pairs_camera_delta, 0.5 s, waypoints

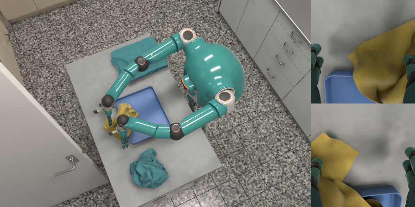R -318 72 1881, -20 36 91, -42 -87 25, 126, tips 0 -74 146, 12 73 147, -12 74 147. L -216 204 1820, -15 47 87, -42 -83 37, 126, tips 0 75 146, 12 -74 147, -12 -74 147. Base. Camera 1794, -1 -40 -92

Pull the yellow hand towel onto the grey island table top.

R: position x=+0 y=+0 z=+0 thumb thumb_x=+0 thumb_y=-1 thumb_z=+0 index index_x=+0 index_y=+1 index_z=+0 middle middle_x=+0 middle_y=+0 middle_z=+0 | L: position x=+0 y=-4 z=+2 rotation rx=+1.3 ry=+2.7 rz=-1.2 grip=-12 thumb thumb_x=+0 thumb_y=-10 thumb_z=+0 index index_x=+0 index_y=+11 index_z=+0 middle middle_x=+0 middle_y=+10 middle_z=+0 | base forward=+0 left=+0 turn_left=+0.0
